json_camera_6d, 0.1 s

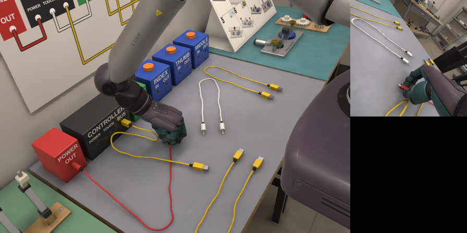R -15 59 837, 6 75 66, 100 -4 -5, 6, tips 15 35 124, 23 56 125, 6 56 125, -10 41 57, -21 41 52. Base. Camera 1394, -8 -76 -64
{"arm": {"position": [-0.015, 0.059, 0.837], "rotation": [0.014, -0.662, 0.749, 0.998, -0.036, -0.051], "gripper": 0.006, "thumb": [0.015, 0.035, 0.124], "index": [0.023, 0.056, 0.125], "middle": [0.006, 0.056, 0.125], "ring": [-0.010, 0.041, 0.057], "little": [-0.021, 0.041, 0.052]}, "base": [0.000, 0.000, 0.000]}

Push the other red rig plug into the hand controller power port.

{"arm": {"position": [-0.017, 0.046, 0.826], "rotation": [0.014, -0.668, 0.744, 0.998, -0.034, -0.049], "gripper": 0.000, "thumb": [0.017, 0.052, 0.119], "index": [0.022, 0.049, 0.123], "middle": [0.005, 0.049, 0.122], "ring": [-0.011, 0.042, 0.056], "little": [-0.021, 0.041, 0.052]}, "base": [0.000, 0.000, 0.000]}
